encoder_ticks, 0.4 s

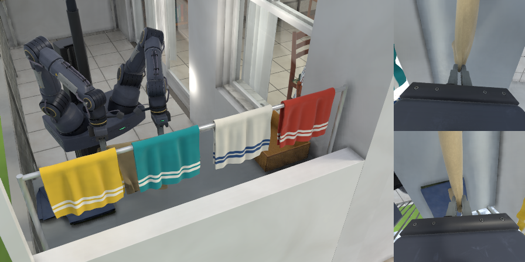R joints -33 23 -24 96 -19 59 129, 486 -181 1094, 16 -7 -99, 93 -34 17, 10. L joints -20 41 6 72 -24 67 -78, 567 45 1094, 16 -7 -98, -92 34 -18, 7. Torso joints 569. Base. Camera 1704 -670 2143, -62 50 -60, 63 78 0
1677,2306,1780,3142,1833,2724,3511,10,1823,2511,2113,2870,1774,2806,1158,7,569,0,0,2048

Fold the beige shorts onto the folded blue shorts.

1677,2309,1781,3139,1835,2725,3511,6,1825,2513,2113,2867,1773,2806,1156,5,569,-49,-48,1928
